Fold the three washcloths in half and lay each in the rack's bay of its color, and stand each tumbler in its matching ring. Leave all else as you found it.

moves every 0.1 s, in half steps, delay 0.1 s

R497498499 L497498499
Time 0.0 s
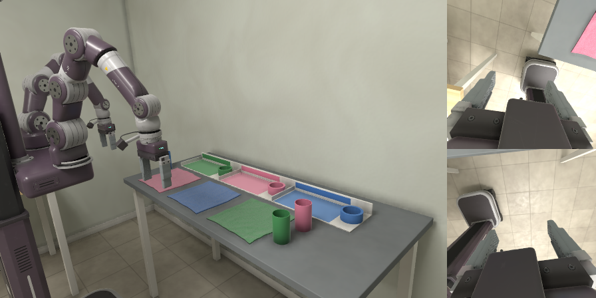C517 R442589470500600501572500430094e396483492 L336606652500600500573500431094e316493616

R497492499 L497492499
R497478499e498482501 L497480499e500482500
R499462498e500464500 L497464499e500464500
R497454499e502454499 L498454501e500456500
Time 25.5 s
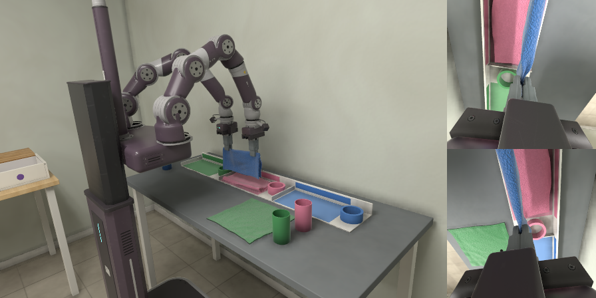C517 R528608579499600500576501565005e496491555 L499608613499600500423499436007e453498602

R580498545 L580500545
R560498534 L560500534
R538498523 L539500521
R517498510 L516500509
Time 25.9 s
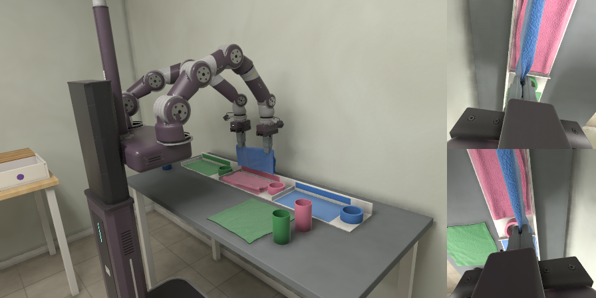C517 R543608588499600500576501565005e503499558 L515608622499600500423499436007e460510607

L501498502
L497498499
hold
hold
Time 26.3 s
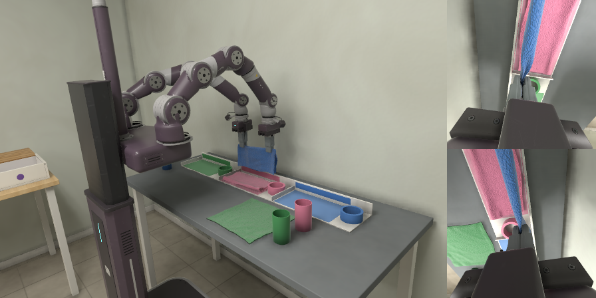C517 R545608588500600500576500565005e504501559 L516608622500600500423500436007e460512608

hold
hold
B500499500
B500494500
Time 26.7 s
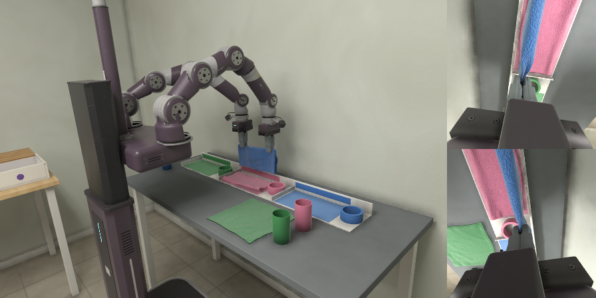C517 R545608588500600500576500565005e504501559 L516608622500600500423500436007e460512608

B500484500
B500473500
B500462499
B500453499
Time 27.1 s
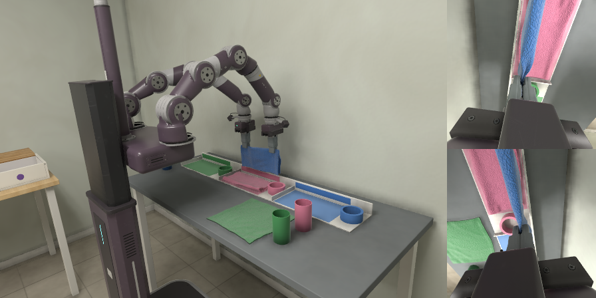C517 R550608583500600500576500565005e508501554 L521608617500600500423500436007e464512603

B500445499
B500439499
B500435499
B500433499
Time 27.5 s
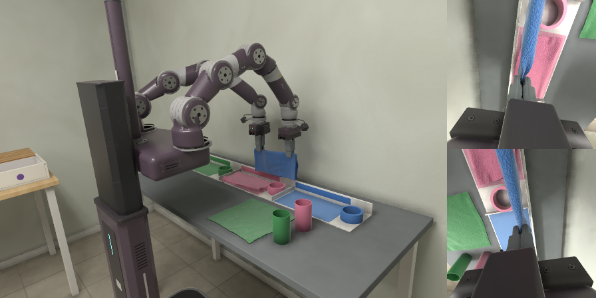C517 R566608564500600500576500565005e523501537 L537608598500600500423500436007e479512586

R497498499 B499432499
B499434499
B500437500
B500441500
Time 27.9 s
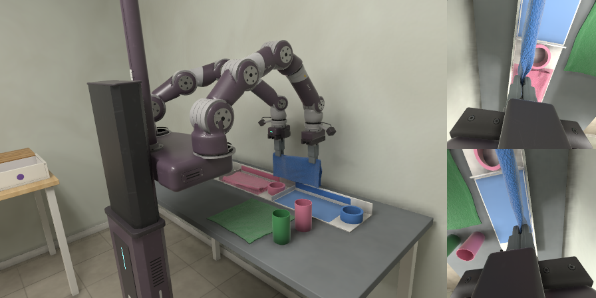C517 R584608541500600500576500564005e541501515 L555608575500600501423500436007e497512564

B500448499
B500457499
B500466499
B500477500
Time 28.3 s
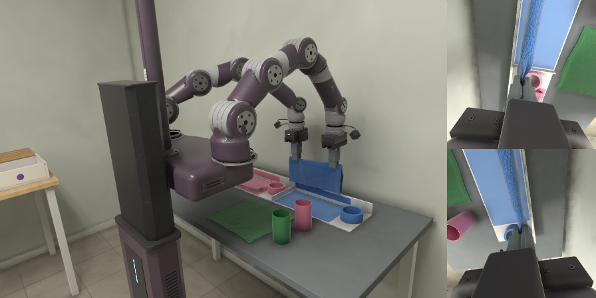C517 R598608525500600500577500564005e555501497 L569608559500600501423500436007e512512547

B500488500
hold
hold
hold
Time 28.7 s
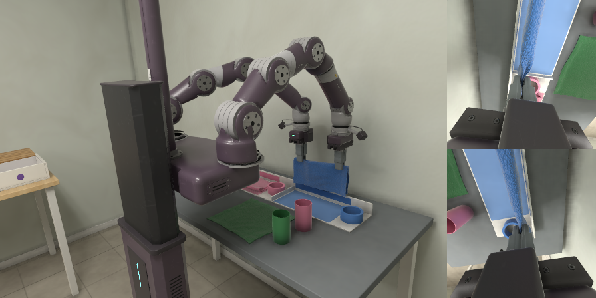C517 R600608522500600500577500564005e559501493 L572608556500600500423500436007e516512542

hold
hold
hold
hold
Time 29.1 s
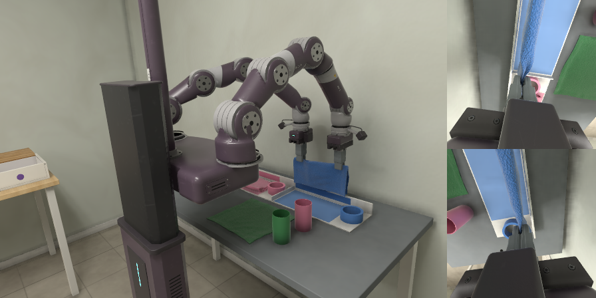C517 R600608522500600500577500564005e559501492 L572608556500600500423500436007e516512542

hold
hold
hold
hold
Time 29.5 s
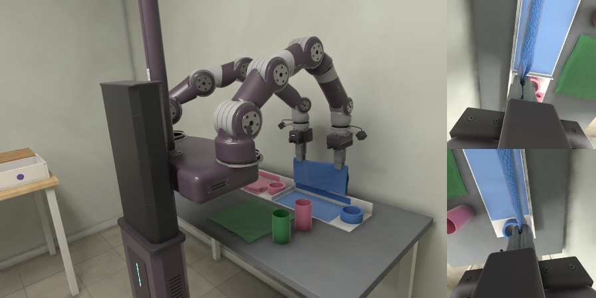C517 R600608522500600500577500564005e559501492 L572608556500600500423500436007e516512542

R499510503 L499510503
R501524509 L500524507
R503544515 L501546512500498500500
R502558513 L499560513
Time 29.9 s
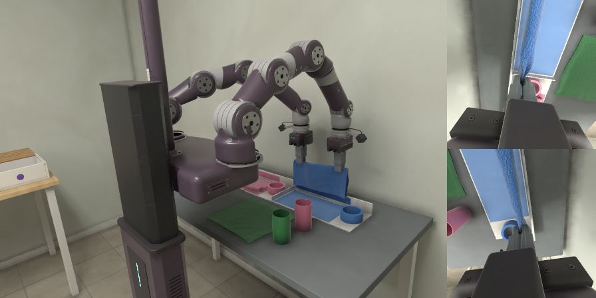C517 R601612523500600500577500564005e560503493 L572612557500600500423500436007e517514542

R488564501 L486566500
R473562485502498499500 L473562485
R459556470 L458556471
R454552461 L449552462
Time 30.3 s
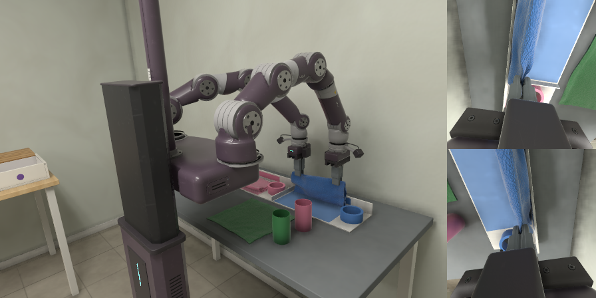C517 R598626522500600500576500565005e563511496 L569626556500600500423500436007e519522543

R454550461 L452548463499498498500
R456548465 L456544468
R462544470 L461540471
R466540475 L465534473
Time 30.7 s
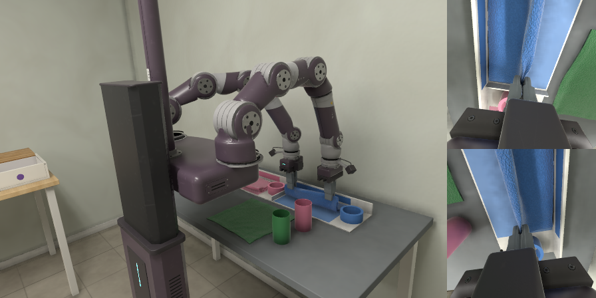C517 R589636514500600500576500565005e563515496 L560636548500600500424500435007e519523540

R472530481 L474526479
R481518486 L482514488
R491506494 L491506494
hold
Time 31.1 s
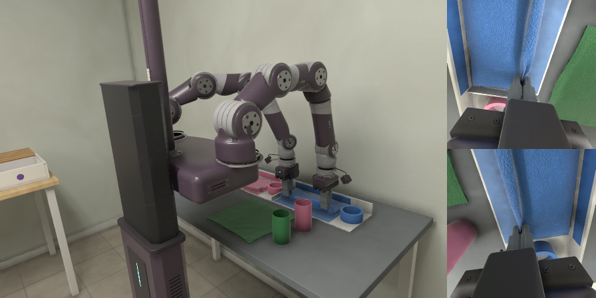C517 R584643511500600500576500565005e563518496 L555641545500600500424500435007e519525538

hold
hold
R497498499500500500517 L497498499500500500515
hold
hold
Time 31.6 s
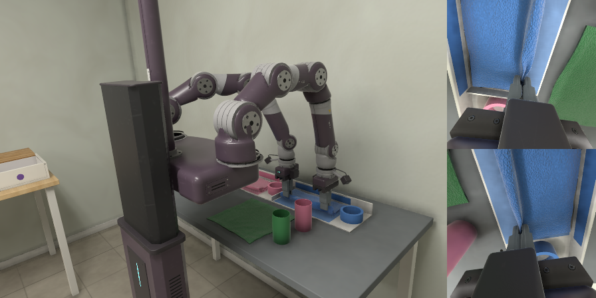C517 R584643511500600500576500565005e563519496 L555641545500600500424500435012e519525538

hold
R497498499 L494498499
R492498496 L492498496
R486498490 L486498490
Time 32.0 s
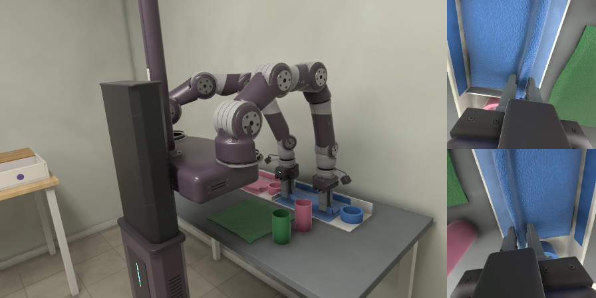C517 R584643510500600500576500565022e564519496 L555641544500600500424500435022e519525538

R479498483 L479498483
R472496478 L474496479
R470490477 L471490479
R474474479 L472476481501500502500
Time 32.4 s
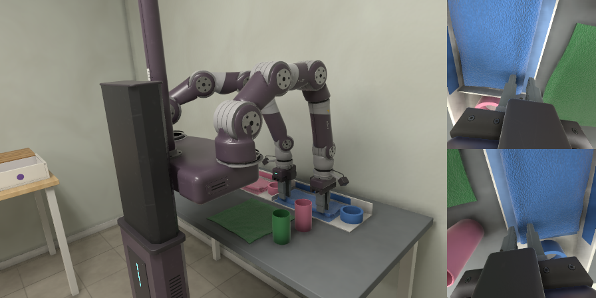C517 R580642507500600500576500565022e563517495 L551641541501600500424500435022e518523536

R480452485 L480458485
R483430490 L486454490
R488412494 L488462494500500500500
R479414495498500501528 L479478495500500500528
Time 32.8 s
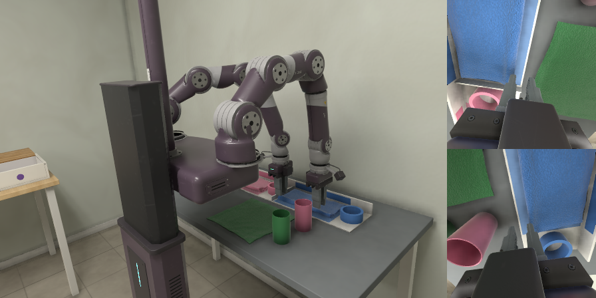C517 R576633504501600500576499565022e559508492 L547634538500600500424500435022e516515533

R461432493 L461492496500502500500
R434456490 L437504493
R410478487 L413510490500502500500
R397496484501500502500 L400510489500502500500
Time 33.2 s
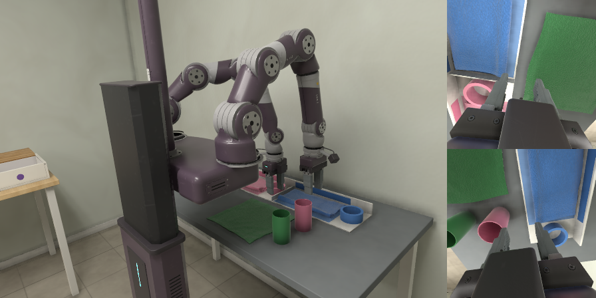C517 R569619502501600500576499565050e551494489 L540632537500600501423501436050e513511533

R395510483501502502500 L397510489
R401528484 L404510488498502501500
R410546487498502501500 L414510489
R419558488499504503500 L421508491
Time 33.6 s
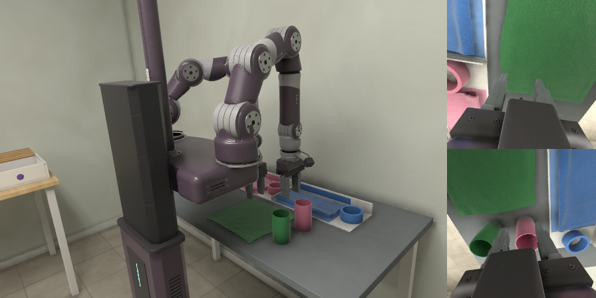C517 R548621499501600500577499564050e543493494 L519635534501600500422501437050e510509532

R424564489501504502500 L424508492501502502500
R436556488 L438506492
R453540491 L457504494
R472522495501502502500 L475502495500502500500
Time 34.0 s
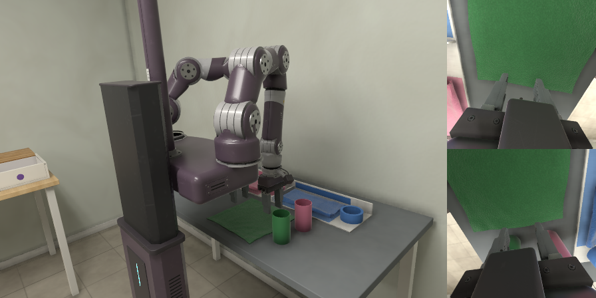C517 R533634496501600500578500562050e537506504 L504636532500600500422500438050e508510531

R489508498 L489500498
hold
hold
hold
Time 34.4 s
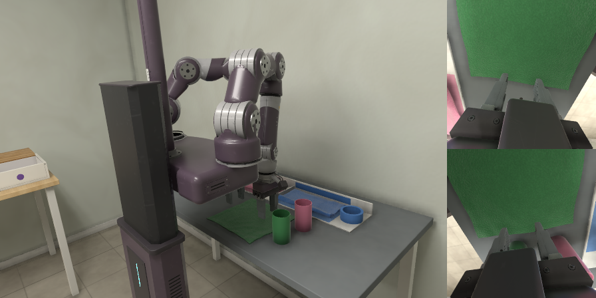C517 R529637496500600500579500562050e535510507 L501637531500600500421500438050e508510531

R499512498 L498510497
R501536497 L498530494
R503548498 L501542494
R503544501 L502540496
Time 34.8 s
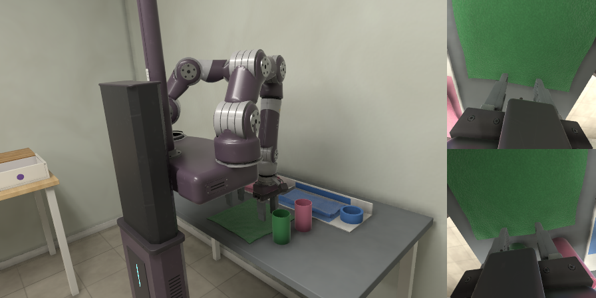C517 R529640495500600500579500562050e536514508 L501640531500600500421500438050e509514531

R499532498 L499528496
R498516497 L498514497
R499504498
R498502501 L500502500
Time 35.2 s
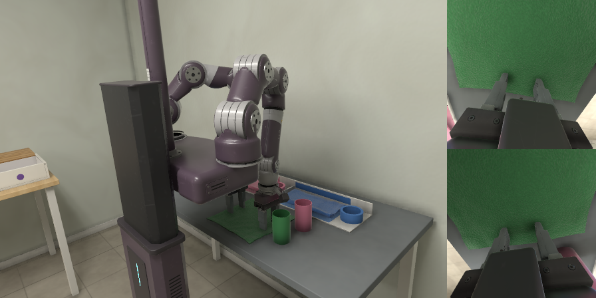C517 R530648495500600500579500562050e538522509 L501646530500600500421500438050e511520530

R498504501 L500502500
L500504500
R499502498500500500490 L500504500500500500490
R499502498 L498502501
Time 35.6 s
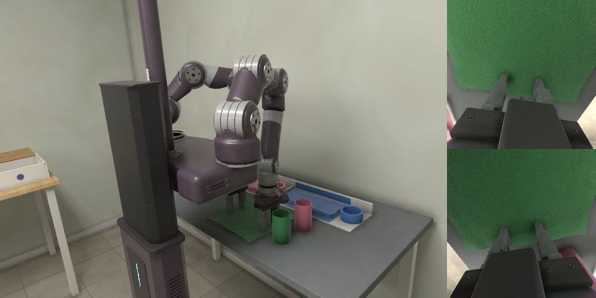C517 R530648495500600500579500562050e538522509 L501647530500600500421500438050e511521530

R499502498500500500490 L498502501500500500490
R499502498500500500490 L497502499500500500490
R497502499500500500490 L499502498500500500490
R498502501500500500490 L498502497500500500490
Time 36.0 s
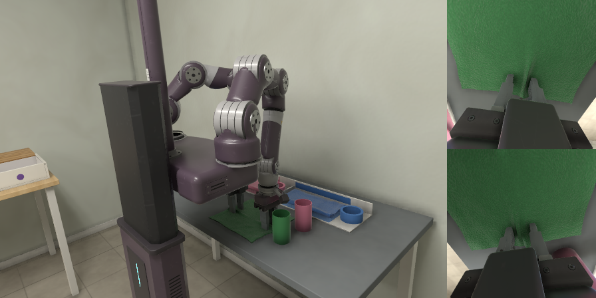C517 R530648495500600500579500562031e538522509 L502647530500600500421500438031e511521531

R498504501500500500490 L498504497500500500490
R497502499500500500490 L497502499500500500490
R497502499500500500494 L497502499500500500491
R497504499500500500494 L499504498500500500494
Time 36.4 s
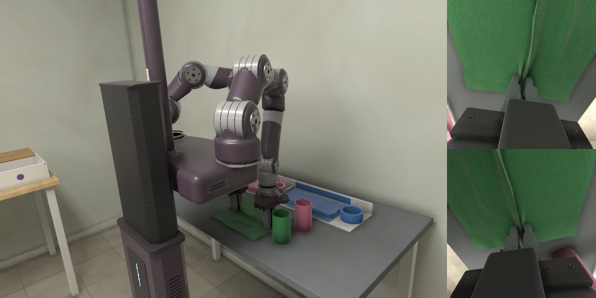C517 R530648495500600500579500562012e538522510 L502647530500600500421500438012e511521530

L499502498500500500495
hold
hold
R497486499 L499488498
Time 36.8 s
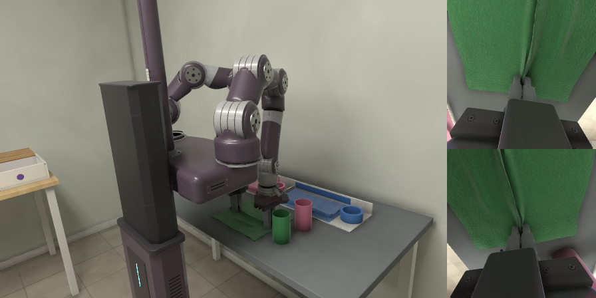C517 R530649495500600500579500562007e538523510 L502647530500600500421500438006e511521530

R497466499501500502500 L499468498
R497436499 L499438498
R496412498 L497414499
R497396499 L497402502
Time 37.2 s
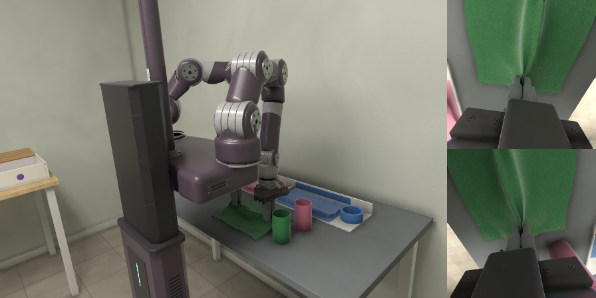C517 R530639496500600500579500562007e537515508 L502638530500600500421500438006e509514530

R498396508 L500400510
R503408529499498498500 L504412531500498500500
R508424550 L507428551
R509450552498498501500 L506452554499496503500
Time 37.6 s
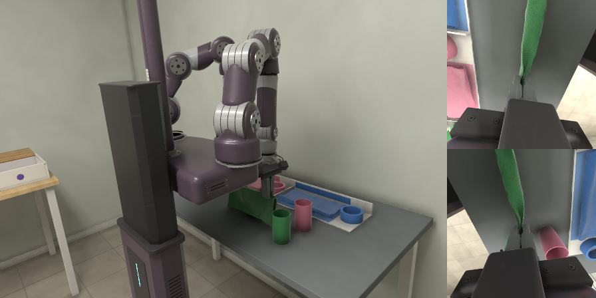C517 R530619500501600501578499562007e530493499 L502619534501600500422501438006e498494532

R509470545498498501500e491484497 L506470544e486474532
R509478540 L506478537e488484528
R507480539500498500500 L506480537500498500500
R506480537500498500500 L505480538
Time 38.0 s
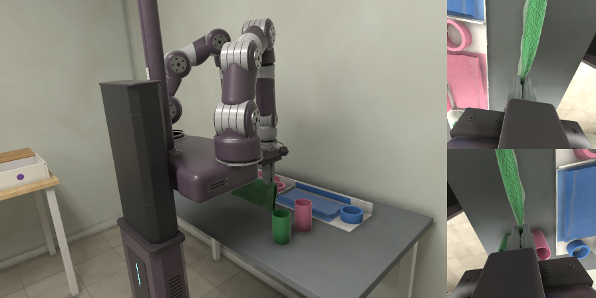C517 R532612510500600500578500563007e526486497 L504612544500600500422500437006e493487539

R508478558500498500500 L507478559
R512476584500496500500 L513478586500498500500
R516482603 L516484603
R518492610 L516492611
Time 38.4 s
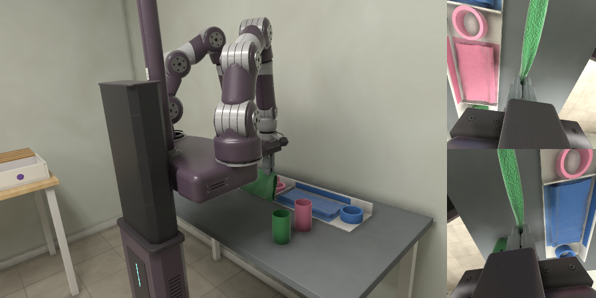C517 R535608524500600500576500565007e524485499 L506608558500600499423500436006e489484547

R519498611 L517498612
R518500610 L518500610
R519500608 L518500610
R519500608 L519500611
